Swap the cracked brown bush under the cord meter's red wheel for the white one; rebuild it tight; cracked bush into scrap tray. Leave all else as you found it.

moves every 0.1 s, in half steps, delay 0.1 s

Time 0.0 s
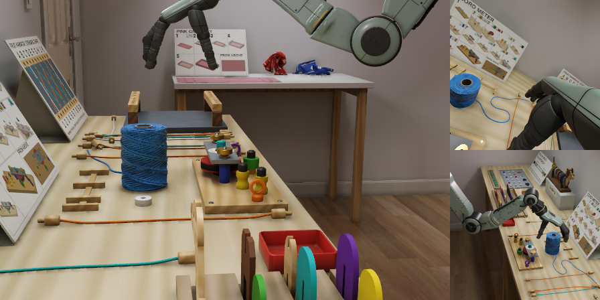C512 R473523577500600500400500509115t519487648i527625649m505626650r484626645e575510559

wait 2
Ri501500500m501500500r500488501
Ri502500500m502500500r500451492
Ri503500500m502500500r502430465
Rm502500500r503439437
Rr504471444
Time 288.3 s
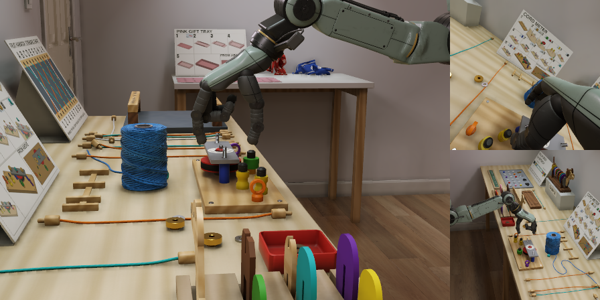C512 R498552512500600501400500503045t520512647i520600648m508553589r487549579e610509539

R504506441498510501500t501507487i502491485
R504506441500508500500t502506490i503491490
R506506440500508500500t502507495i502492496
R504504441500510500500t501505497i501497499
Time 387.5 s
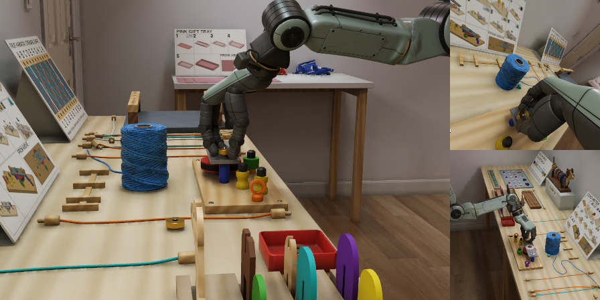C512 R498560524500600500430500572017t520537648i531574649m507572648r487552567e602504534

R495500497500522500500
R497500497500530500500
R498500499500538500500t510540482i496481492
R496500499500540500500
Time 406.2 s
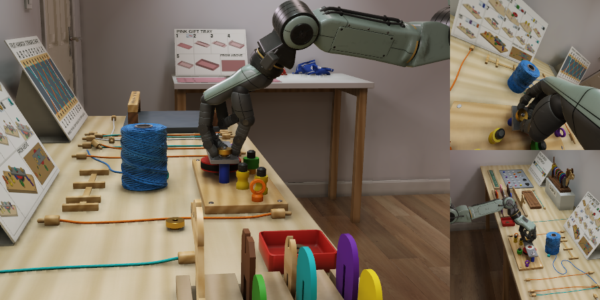C512 R498560524499600501409499542012t512539647i534574649m507567647r487551568e610506539

Rt501501499i500501500m500501500
Rt502501499i500502500m500501500
Rt503497500i501506500m500505500r500500501
Rt507492501i499511500m501512501r500498506
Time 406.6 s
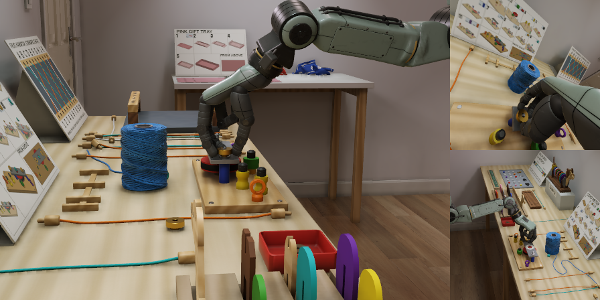C512 R497560524500600501409499542016t510537646i534574649m506569647r487551568e609506539

Rt509488502i499515500m501518502r500497508
Rt510490502i498513501m502518503r500497508
Rt505495502i497505501m501507502r500499506
Rt501500501i498497501m501499501r500500504
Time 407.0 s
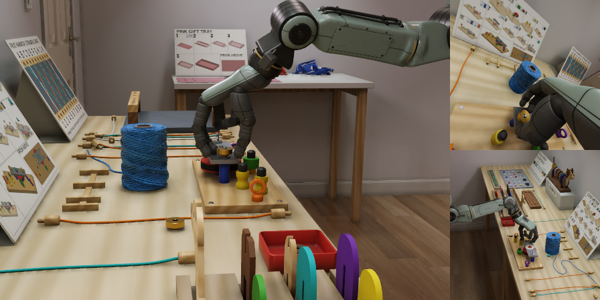C512 R497560523500600501409500542042t519526648i533589649m507586649r487548575e609506538

R500500500t498503500i499495500
Ri500496500
Rm501498501
hold
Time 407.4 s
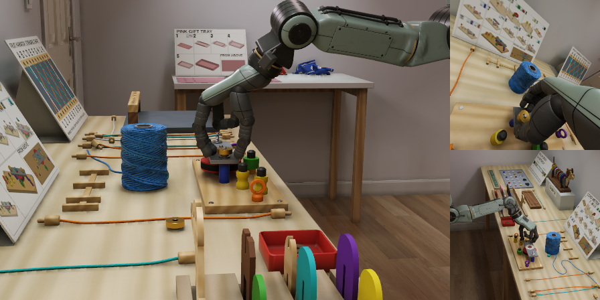C512 R497560523500600501409499542039t519527649i531585650m508585650r487548579e609506538

hold
R500490500500494500500
R500480500500488500500
R500470500500484500500m499500499
R499466496500482500500m499501499
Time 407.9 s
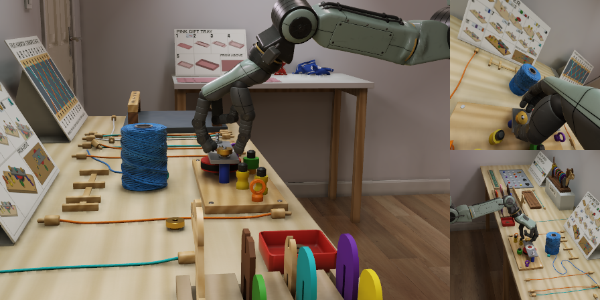C512 R497557523500600501407499536039t519527649i531585650m509584651r487548579e609506539

R496474487498478501500
R491484474500472500500
R487494462500468500500
R485500452499466498500
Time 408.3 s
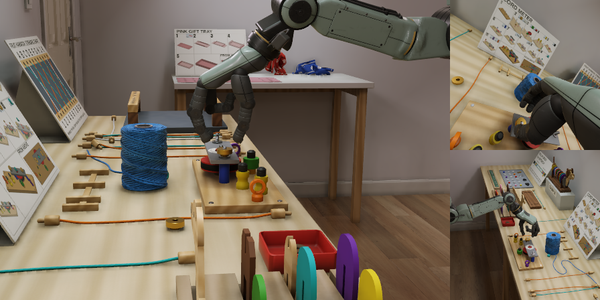C512 R495552519499600501402499518039t519527649i531585650m508585650r487548579e609506539

R482502449500466500500
R482500449498464501500
R482500451498464501500
R483502453498466501500
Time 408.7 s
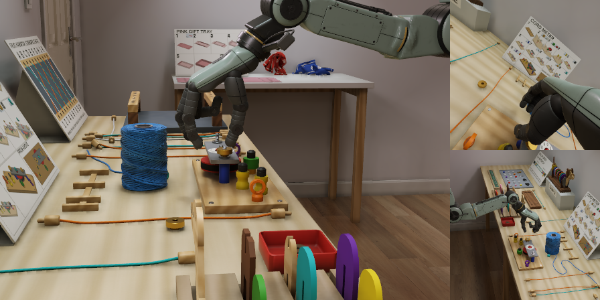C512 R492552508500600501400500490039t519527649i531585650m508585650r487548579e604505538

R482502451498466501500
R483502453498464501500
R483504453498464501500
R485504452498464501500
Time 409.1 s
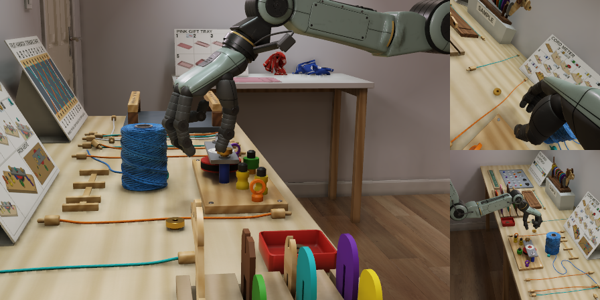C512 R488553497499600501407500463039t519527649i531585650m508585650r487548579e598503535

R485500452500464500500
R485500452500466500500
R484506450498466499500
R482514449498466499500
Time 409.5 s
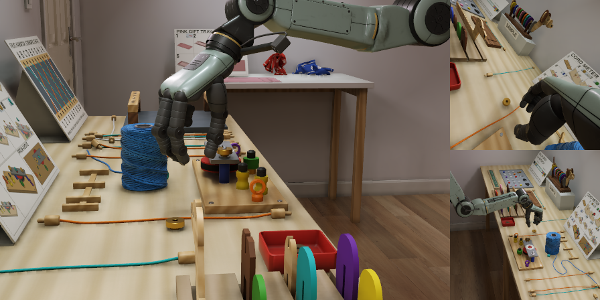C512 R484553486499600501420500439039t519527649i531585650m508585650r487548579e589499532

R479526448498468501500
R479538446498472501500
R480540450500476500500
R482540459500480500500
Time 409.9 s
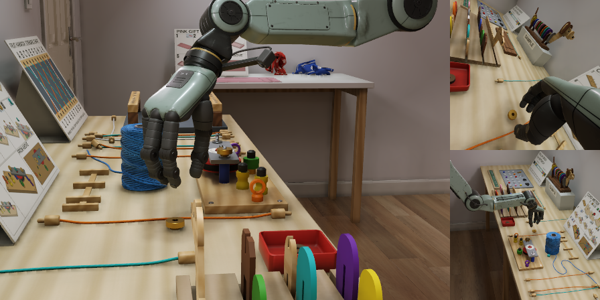C512 R480560474500600500437500422039t519527649i531585650m508585650r487548579e577492528

R489540476498488501500
R495540491
R500534500
R502526501
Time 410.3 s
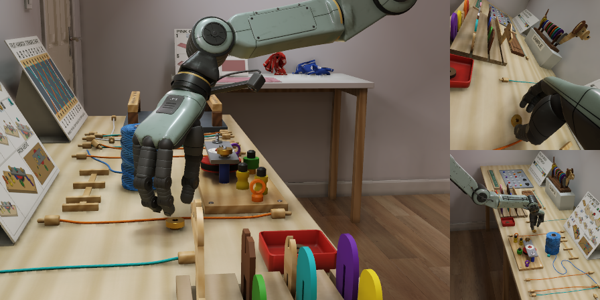C512 R477569469500600500443500418039t519527649i531585650m508585650r487548579e568485523

R502516501
hold
hold
R500504500
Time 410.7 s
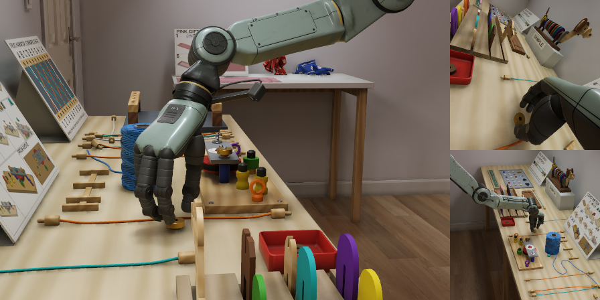C512 R478572469500600500443500418039t519527649i531585650m508585650r487548579e567484523

R500508500
R500508500
R500510500
R500512500
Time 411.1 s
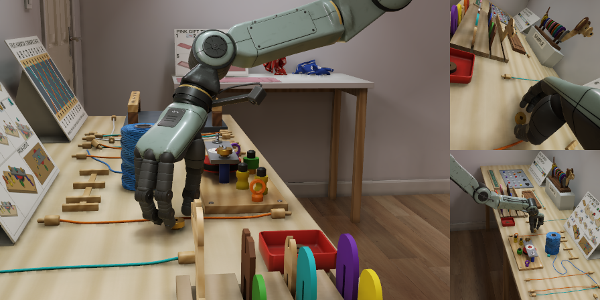C512 R478573469500600500443500418039t519527649i531585650m508585650r487548579e567484523

R500512500
R501512502
R501510502
R500504500
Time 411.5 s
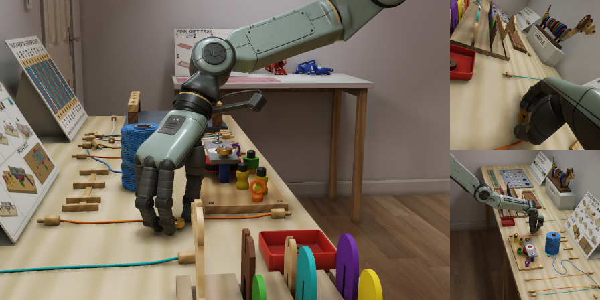C512 R478576469500600500443500418039t519527649i531585650m508585650r487548579e565482522

Ri499500500
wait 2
Rt500504500i500496500m500497500
Rt500507500i500492500m500493500
Rt500511500i500489500m500490500
Rt500511500i500494500m500495500
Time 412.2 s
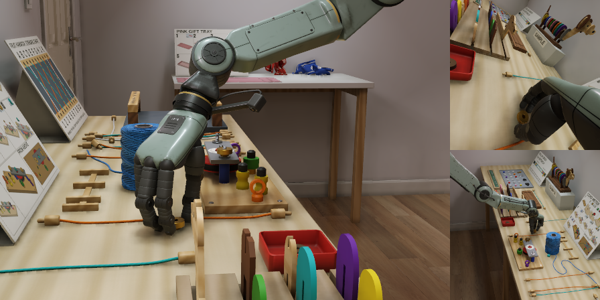C512 R478576469500600500443500418037t519528649i531584650m508584650r487548579e564482522

Rt500506500i500495500m500495500
Rt500502499i500498499m500499500
Rt501507498i500495499m500497499r500500499
Rt501513496i499494498m500495498r500500496
Rt502517495i499493498m500494497
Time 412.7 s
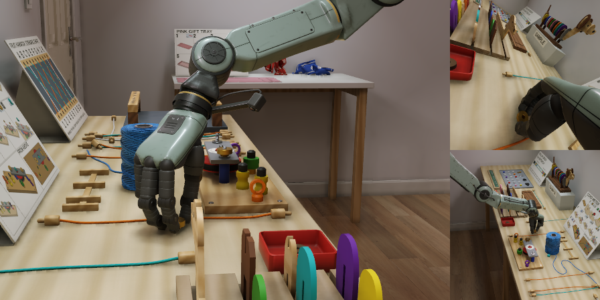C512 R478576469500600500443500418023t519533649i531574650m508576650r487548579e564482522

Rr500500496
Rt501516496i499492498m500493498r500500497
Rr500500497
R500500500t501515496r500501497
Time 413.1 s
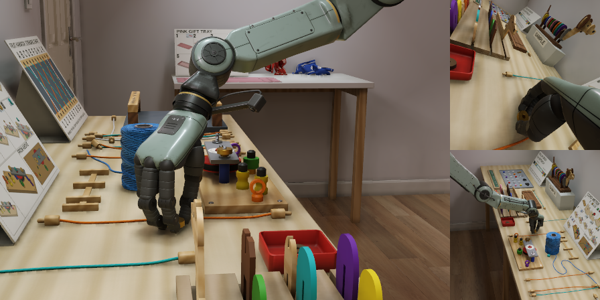C512 R478576469500600500443500418020t520535648i531574650m508575649r487548574e564482522

R502496499r500501497
R502492499
R500488500r500501497
R500484500
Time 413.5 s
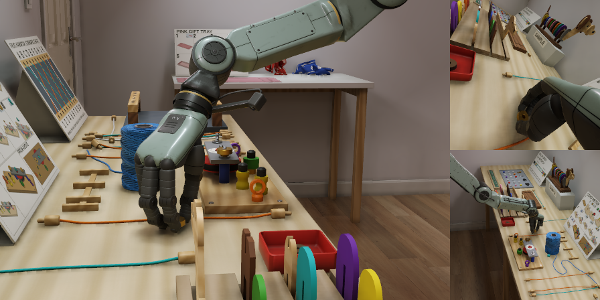C512 R478575469500600500443500418020t520535648i531573650m508575650r487549571e566483523

R498480501
R498478501m499493497r500502499
R500480500
R500482500
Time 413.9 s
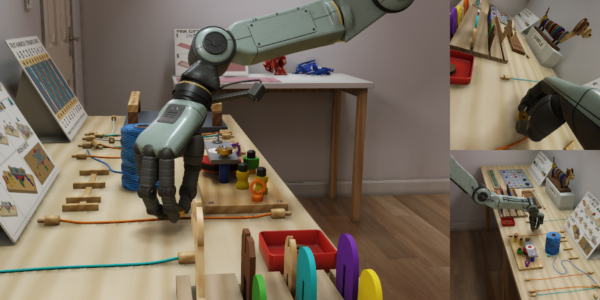C512 R477571469500600500443500418020t520535648i531573650m508575650r487550568e567485523

R500486500
hold
hold
hold
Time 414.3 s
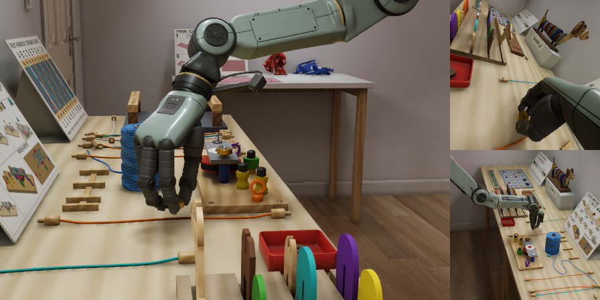C512 R478568469500600500443500418019t520536648i531573650m507575650r487552568e569486524

hold
R501490504
R504480507
R505474511500498500500
R504470515500496500500
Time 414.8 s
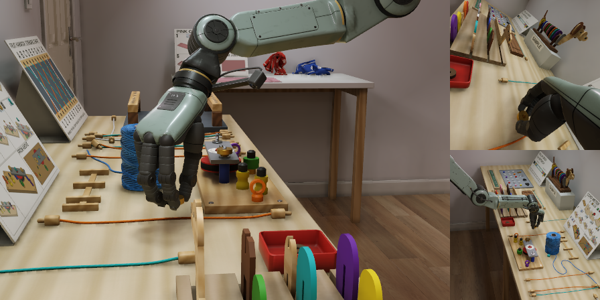C512 R478566470500600500443500418019t520536648i531573650m507575650r487552568e570487524

R505460517500496500500
R508456521500496500500
R509454526500496500500
R511452532499492498500
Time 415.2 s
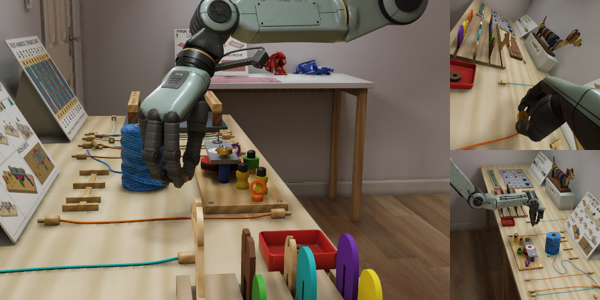C512 R479558474499600500446499416019t520536648i531573650m507575650r487552568e574490527

R512468544501486498500
R512484557502482499500
R513494563499478498500
R514494565499478498500
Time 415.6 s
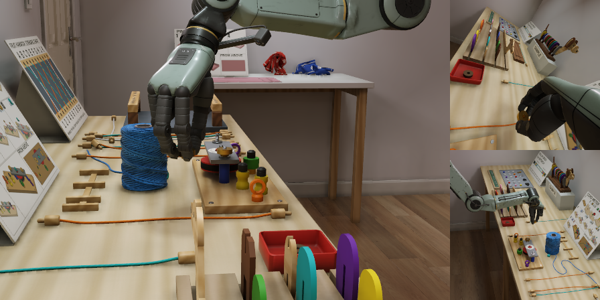C512 R482550483499600500454499411019t520536648i531573650m507575650r487552568e576492532

R514494565501478498500
R514494565501478498500
R514494565499478498500
R514496565500478500500
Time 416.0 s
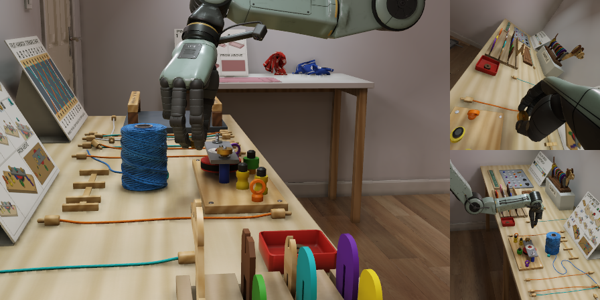C512 R485549497499600500469499405019t520536648i531573650m507575650r487552568e575492538

R516496564500478500500
R518496564501478498500
R517496562501478498500
R515498562501478498500
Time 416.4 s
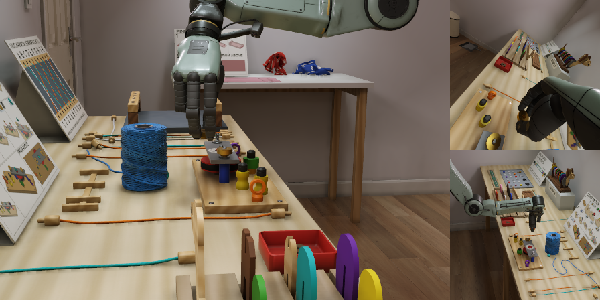C512 R489548512499600499486499401019t520536648i531573650m507575650r487552568e574492544

R513498563501476498500
R509498564500476500500
R504500565500474500500
R502502566501474498500
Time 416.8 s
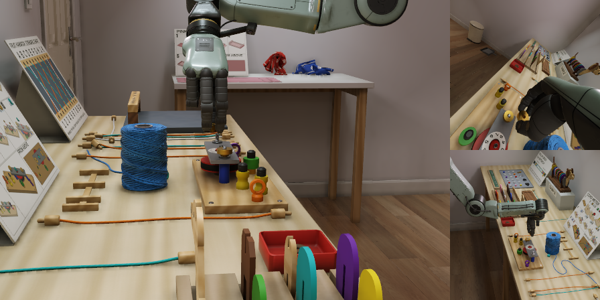C512 R492547526499600499504499400019t520536648i531573650m507575650r487552568e571490549

R500502566501474498500
R502502566502474499500i498492497m501493497
R501502564502474499500
R501502564502474499500
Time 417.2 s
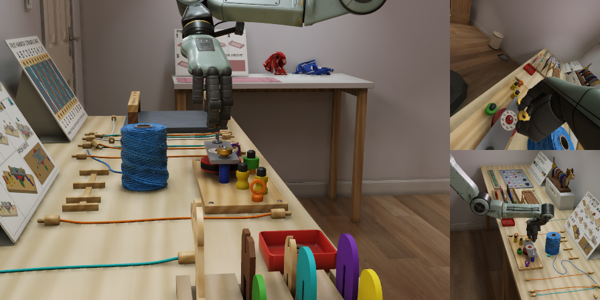C512 R492548541499600499524499403019t520536648i531573650m508575650r487552568e564484555

R502502558500476500500
R502506551500480500500
R502512539502486499500
R504516528502490499500
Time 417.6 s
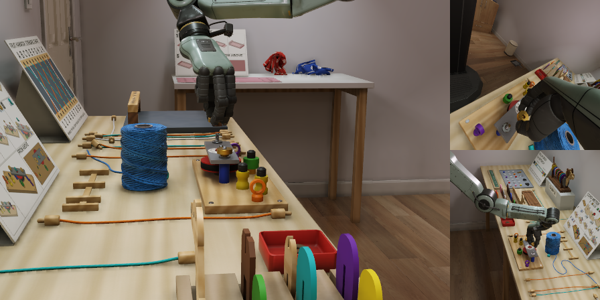C512 R493549554499600498542499409020t520535648i531573650m508575650r487552568e558477561

R502518514
R501518504
R500510500
hold
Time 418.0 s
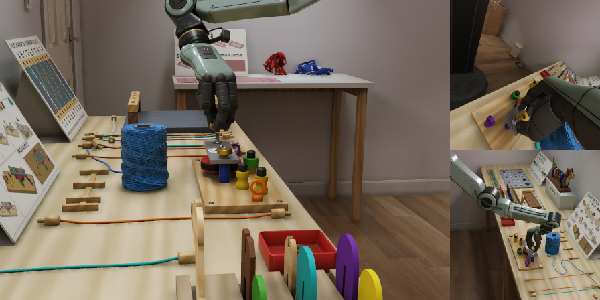C512 R493553557500600499546499411019t520535648i531573650m508575650r487552568e555474563

hold
hold
R500502500
hold
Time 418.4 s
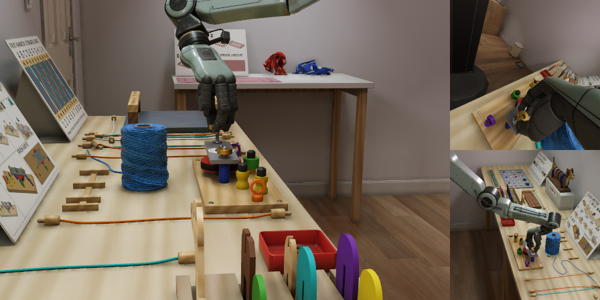C512 R493554557500600499546499411019t520535648i531573650m508575650r487552568e555474563

R501504502
R501504502
R500506500
R500506500
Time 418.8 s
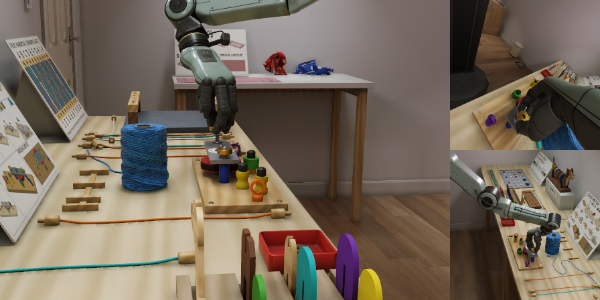C512 R493554558500600499546499411019t520535648i531573650m508575650r487552568e555474563

R502506501
R502510501
hold
R502512501
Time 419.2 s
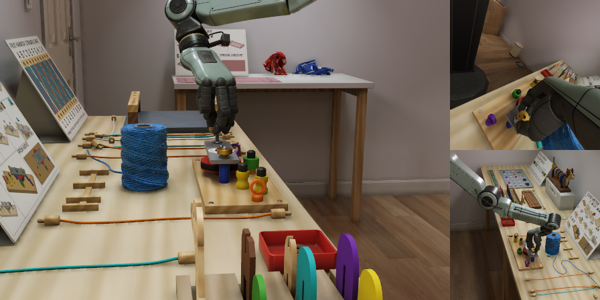C512 R493555558499600499546499411019t519535648i531573649m508575649r487552568e554473563

hold
hold
R504510501
R504508501
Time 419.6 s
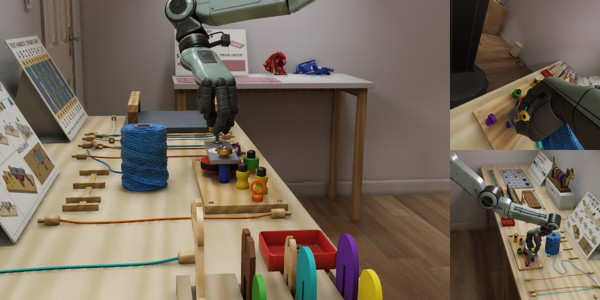C512 R493555558499600499546499411019t519535648i531572649m508575649r487552568e554473563

R504506499
hold
hold
R506506500
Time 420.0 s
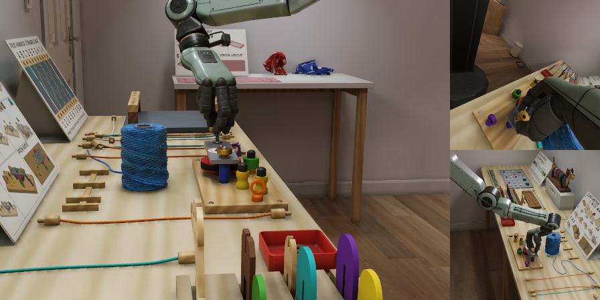C512 R493555558499600499546500411019t519535648i531572649m508575649r487552568e555474563

Rt503515496
R504508499
hold
R501502498
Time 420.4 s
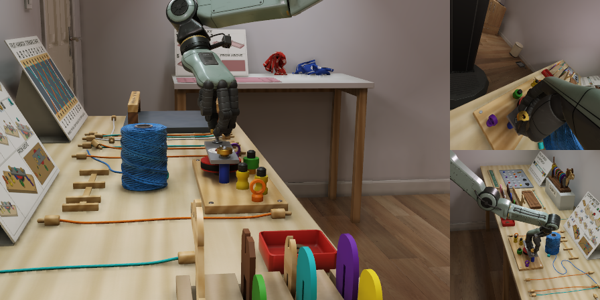C512 R494556558500600499546499411020t520535648i531573649m508575649r487552568e555474563

hold
R502500499
hold
hold
R502502499
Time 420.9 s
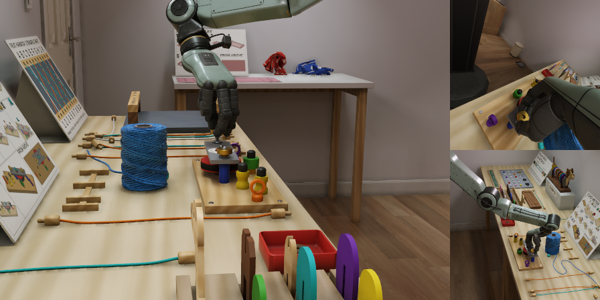C512 R494556558500600499546500411020t520535648i531573649m508574649r487552568e555474563

hold
R500504500
R500506500
R500504500
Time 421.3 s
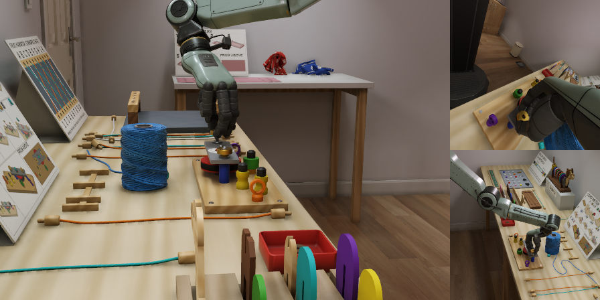C512 R494557558500600499545500411020t520535648i531573649m508575649r487552568e555474563

R500504500
R500504500
R500502500
hold
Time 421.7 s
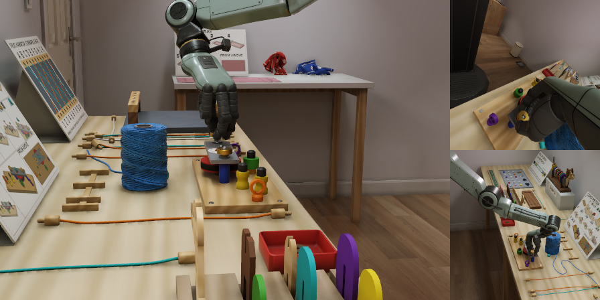C512 R494558558500600499546499411020t520535648i531573649m508574649r487552568e554473563

hold
R500502500500512500500t502522494i498490497m499490496
R500502500500528500500t502525492i498488496m499489495
R500502500500542500500
R500502500500554500500m500489495
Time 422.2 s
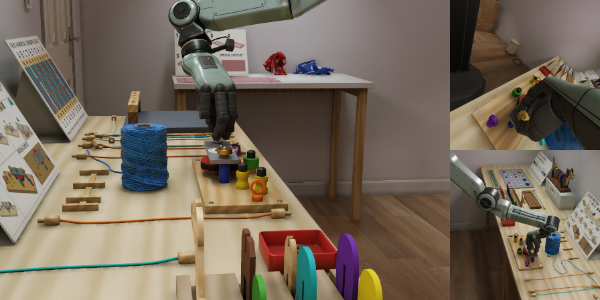C512 R493558558500600499536500407019t520535648i531573650m508574649r487552568e557476564

R500502500500566500500i497488496
R500502500500574500500
R500504500501578502500
R500504500501580502500
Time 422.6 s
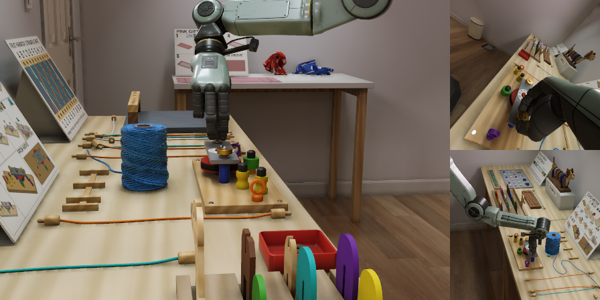C512 R493558558500600500496500400019t520536648i531572650m508574649r487552568e572489563

R500502500501580502500
R500504500501578502500
R500504500501576502500
R500502500501572502500
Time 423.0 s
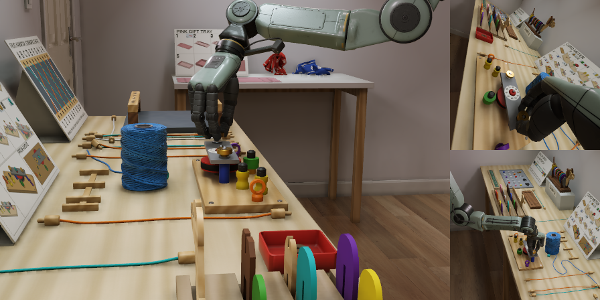C512 R493558558500600500434500425019t520536648i531573650m508574649r487552568e591500557

R500502500501566502500
R500502500500562500500
R500502500500560500500
R501502502501558502500
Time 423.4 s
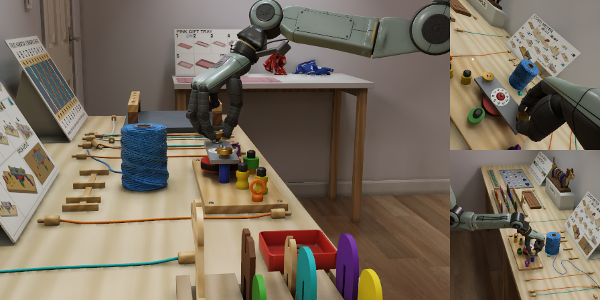C512 R493558558500600500406500467019t519536648i531573650m508574649r487552568e603504551

R501502502502556501500
R500502500502556499500
R500502500500554500500
R500502500500554500500
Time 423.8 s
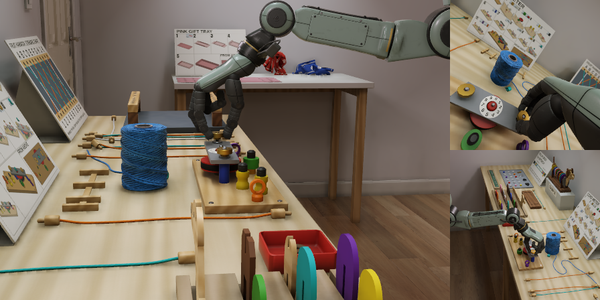C512 R493558558500600500400500505019t520536648i531573650m508574649r487552568e609506547

R500504500502554499500
R500504500502554499500
R500504500502558499500
R500504500502560499500
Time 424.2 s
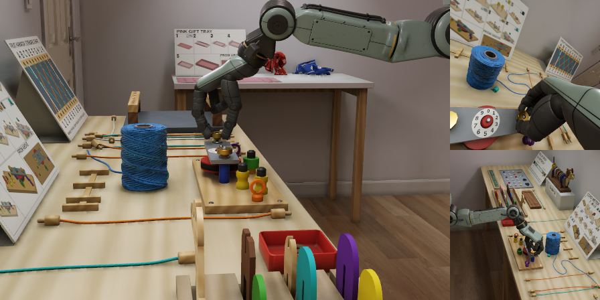C512 R493558558500600500413500550019t520536648i531573650m508574649r487552568e608506545

R500504500500560500500
R500504500499564498500
R500504500499572498500
R500504500499576498500
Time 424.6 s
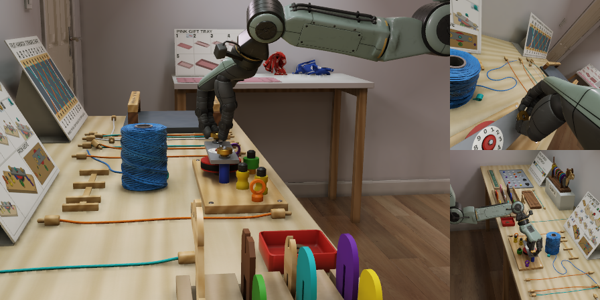C512 R493558558499600500446499584019t520536648i531573650m508574649r487552568e599504542

R500504500501578498500
R498504501499580496500
R498504499499580496500
R499504498499578498500
